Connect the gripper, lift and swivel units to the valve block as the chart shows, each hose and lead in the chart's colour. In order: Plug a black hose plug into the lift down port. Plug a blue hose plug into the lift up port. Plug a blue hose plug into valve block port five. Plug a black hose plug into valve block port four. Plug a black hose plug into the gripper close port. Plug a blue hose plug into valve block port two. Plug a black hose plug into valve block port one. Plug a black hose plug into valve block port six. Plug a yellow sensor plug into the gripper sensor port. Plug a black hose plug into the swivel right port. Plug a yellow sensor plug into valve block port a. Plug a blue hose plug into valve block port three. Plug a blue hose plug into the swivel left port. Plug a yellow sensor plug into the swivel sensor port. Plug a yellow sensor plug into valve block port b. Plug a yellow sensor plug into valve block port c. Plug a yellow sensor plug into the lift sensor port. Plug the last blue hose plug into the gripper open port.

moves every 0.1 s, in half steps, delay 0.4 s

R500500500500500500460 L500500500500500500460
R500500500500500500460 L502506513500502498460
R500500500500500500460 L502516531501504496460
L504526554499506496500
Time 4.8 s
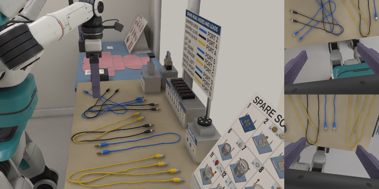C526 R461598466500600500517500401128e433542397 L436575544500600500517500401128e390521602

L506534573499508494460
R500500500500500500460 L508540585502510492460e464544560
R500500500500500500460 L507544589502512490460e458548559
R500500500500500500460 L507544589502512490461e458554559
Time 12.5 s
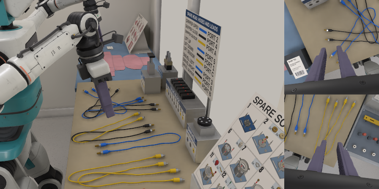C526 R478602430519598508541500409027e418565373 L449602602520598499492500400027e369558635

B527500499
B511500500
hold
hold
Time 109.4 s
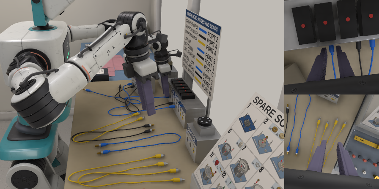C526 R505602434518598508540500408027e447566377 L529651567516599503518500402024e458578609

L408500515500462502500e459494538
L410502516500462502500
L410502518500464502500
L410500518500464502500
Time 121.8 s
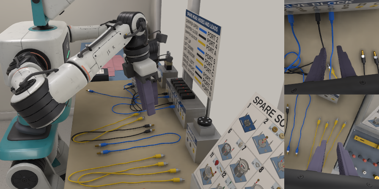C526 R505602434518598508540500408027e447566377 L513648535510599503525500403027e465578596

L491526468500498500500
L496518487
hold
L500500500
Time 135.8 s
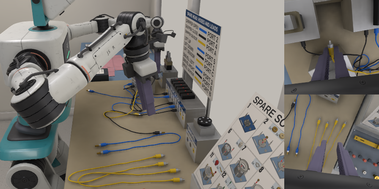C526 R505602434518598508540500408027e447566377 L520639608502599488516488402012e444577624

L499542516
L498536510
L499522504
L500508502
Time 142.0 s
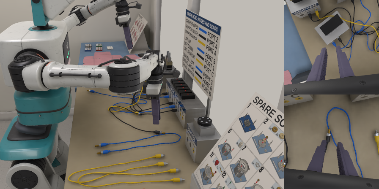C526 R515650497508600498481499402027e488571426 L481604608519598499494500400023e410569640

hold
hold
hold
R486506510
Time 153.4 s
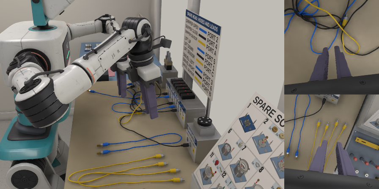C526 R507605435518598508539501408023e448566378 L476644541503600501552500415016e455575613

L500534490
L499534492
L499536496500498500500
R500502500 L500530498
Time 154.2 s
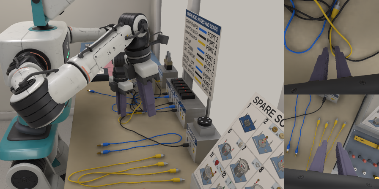C526 R506603434518598508540501409023e447566377 L476662531500600500561500421016e461584603

hold
L500500500500500500484
hold
hold
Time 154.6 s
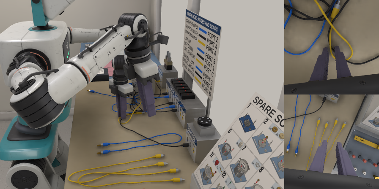C526 R506603434518598508540500409023e447566377 L476664530500600500561500421016e461586603

hold
hold
hold
hold
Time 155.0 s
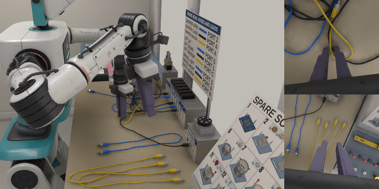C526 R506603434518598508540501409023e447566377 L476664530501600500561500421003e461586603

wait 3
L500502502
hold
hold
L492486499
L483470495
L471468491
L461476490
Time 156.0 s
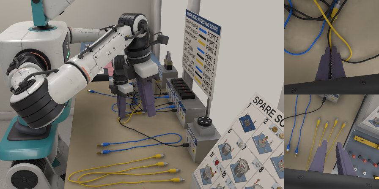C526 R506603434518598508540501409023e447566377 L476664530501600500561500421003e461586603

L461482490
L465486490
L479492494
L492498497500500502500
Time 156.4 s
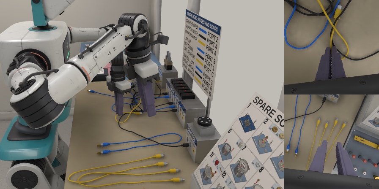C526 R506603434518598508540501409023e447566377 L471659529501600500561500421003e461583603

L500500500
Le500492500
hold
hold
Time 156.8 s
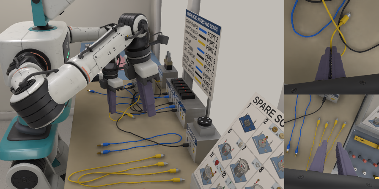C526 R506603434518598508540501409023e447566377 L465656528501600500561500421003e461583602

hold
L488494502
L473490504
L467486505
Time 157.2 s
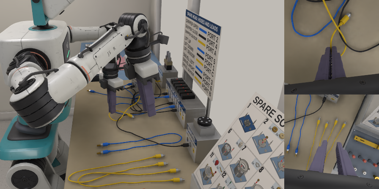C526 R506603434518598508540500409023e447566377 L466656528500600500561500421003e461581602

L467486505
L469488503
L473490504
hold
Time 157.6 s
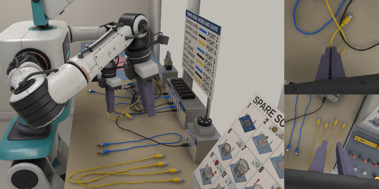C526 R506603434518598508540501409023e447566377 L463655528500600500561500421003e461581603

hold
L498500500
hold
hold
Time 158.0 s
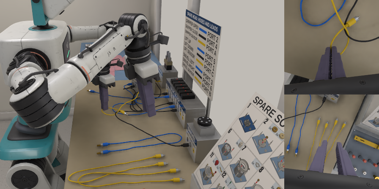C526 R506603434518598508540501409023e447566377 L456652529501600500561500421003e461580604

hold
hold
L499500504
L495500517
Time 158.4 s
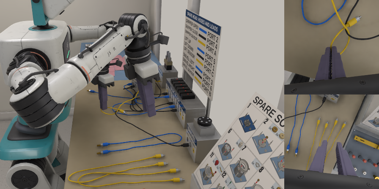C526 R506603434518598508540501409023e447566377 L456652529500600500561500421003e461580604

L493500531
L489500541
L489500543
L489500541
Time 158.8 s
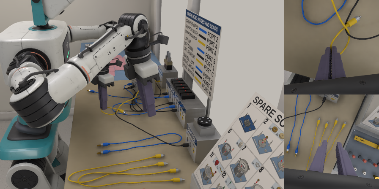C526 R506603434518598508540501409023e447566377 L456652529500600500561500421003e461580604

L492500535
L497500520
L499500506
hold
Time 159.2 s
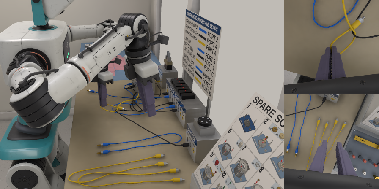C526 R506603434518598509540501409023e447566377 L454652537501600500561499421003e455580612

L500500500
hold
hold
hold
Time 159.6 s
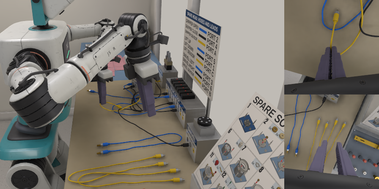C526 R506603434518598508540501409023e447566377 L453652542500600500561500421003e451580617

L497504491500494500500
L497506483500486500500
L495508479500482500500
L496508477500482500500
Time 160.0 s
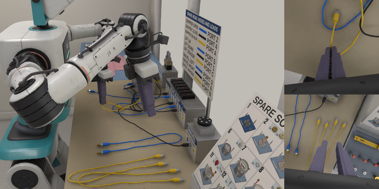C526 R506603434518598508540501409023e447566377 L453652542500600500561500421003e451580617

L496508477500482500500
L496508477498480500500
L496510477498480500500e514506478
L496512477500480500500e517506472
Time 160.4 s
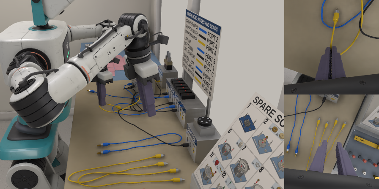C526 R506603434518598508540501409023e447566377 L452653539500600500568500427003e454581614

L498512475500482500500e517508472
R500500500 L498512475498482500500
L500512476498482500500
L500514476500484500500
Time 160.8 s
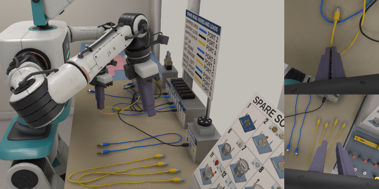C526 R506603434518598508540500409023e447566377 L451656533500600500579500439003e459583607

L500516476500484500500
L502516474500484500500
L504518474498484500500
L504518474498486500500
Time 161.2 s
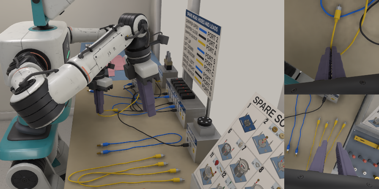C526 R506603434518598508540501409023e447566377 L451658529500600500586500449003e461585603

L504516474498488500500e496560477
L504514478500488500524e481600479
L502510490502490500500e484572489
Le492528497
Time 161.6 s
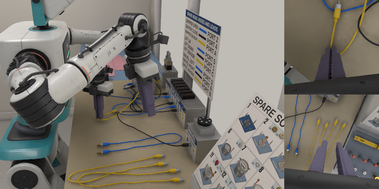C526 R506603434518598508540500409023e447566377 L452662523500600500592500460003e463589597

L498500500
hold
hold
L500496500
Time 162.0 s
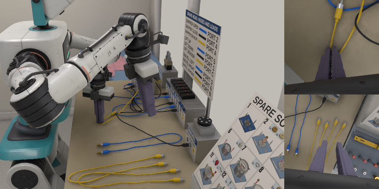C526 R506603434518598508540500409023e447566377 L452665519499600500595501469003e461603593

L500480500
L501464504
L505454517
L511448532
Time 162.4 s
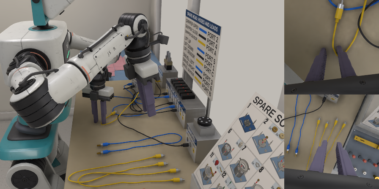C526 R506603434518598508540501409023e447566377 L452665519500600501595500469027e461604593

L515452545
L516458551
L513468543500500500500
L509478530
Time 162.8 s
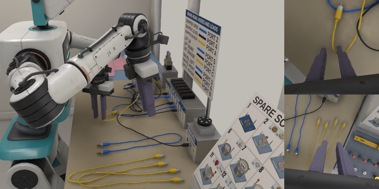C526 R506603434518598508540501409023e447566377 L453658521500600500595500469027e462600594

L504490515
L501496504
hold
hold
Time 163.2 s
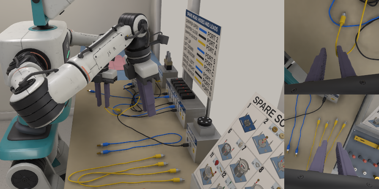C526 R506603434518598508540501409023e447566377 L456648530500600500595500469027e458594604

L508504503502508500500
L517508509502516498500
L522512512503520496500
L526514512505524497500
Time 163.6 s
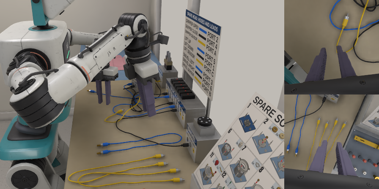C526 R506603434518598508540501409023e447566377 L456647532500600500595500469027e457593606

L530514513504526499500
L530514513504528499500
L528514515505528497500
L526512514505526497500
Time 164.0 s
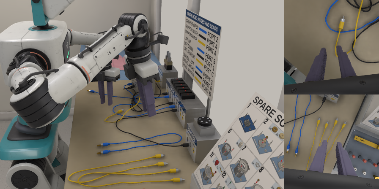C526 R506603434518598508540501409023e447566377 L459649534501600502591499459027e457593607

L522510512505520497500
L517506507502514498500
L510504504
hold
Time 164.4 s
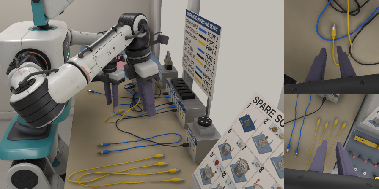C526 R506603434518598508540501409023e447566377 L466652537504600505579500439027e456593608

hold
L498500498500500498500
hold
hold
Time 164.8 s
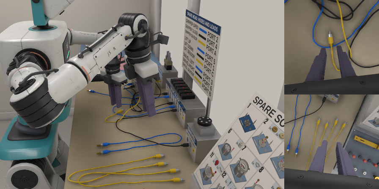C526 R506603434518598508540501409023e447566377 L470653539505600506574500433027e456593609

L511514508495502505500
L522530516490506509500
L520540515492506509500
L513540510495504505500
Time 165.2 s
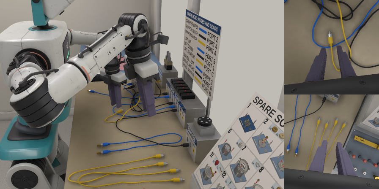C526 R506603434518598508540501409023e447566377 L469653538506600506574500433027e456593609

L503534507
L495524507498500500500
L495512505
hold
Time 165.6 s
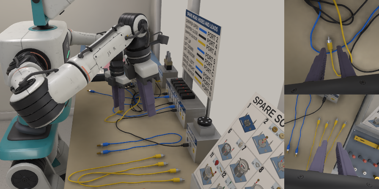C526 R506603434518598508540500409023e447566377 L473659541501600501572500430027e452596612

hold
L500502502502500502473
hold
hold
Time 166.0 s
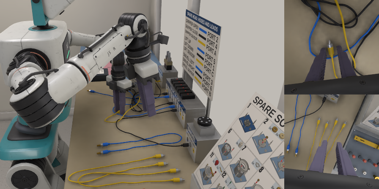C526 R506603434518598508540501409023e447566377 L473664542500600500571499430027e450598614

hold
hold
hold
hold
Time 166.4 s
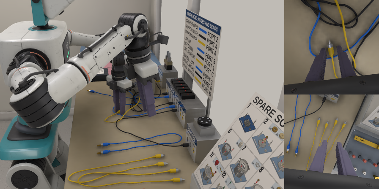C526 R506603434518598508540501409023e447566377 L473664542500600500571500430027e450598614

hold
L498478502
L502452502
L521432508500506500500
L544426517500512500500
